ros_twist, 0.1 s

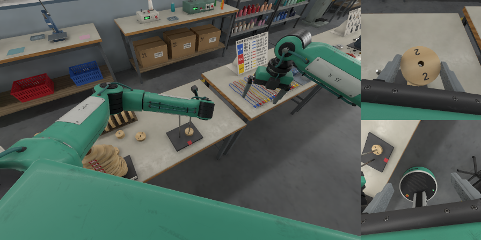R 611 -211 1233, 0 1 -100, -9 -100 -1, 110. L 673 71 1062, 69 34 -64, 44 -90 -1, 73. Base. Camera 130 15 1637, 59 13 -80, 22 -98 0

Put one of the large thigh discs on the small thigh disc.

right_twist: {linear: {x: 0.000, y: 0.000, z: 0.000}, angular: {x: 0.00, y: 0.00, z: 0.00}}
right_gripper: {position: 0.110}
left_twist: {linear: {x: 0.003, y: -0.001, z: -0.132}, angular: {x: 0.00, y: 0.00, z: 0.00}}
left_gripper: {position: 0.063}
cmd_vel: {linear: {x: 0.000, y: 0.000}, angular: {z: 0.00}}
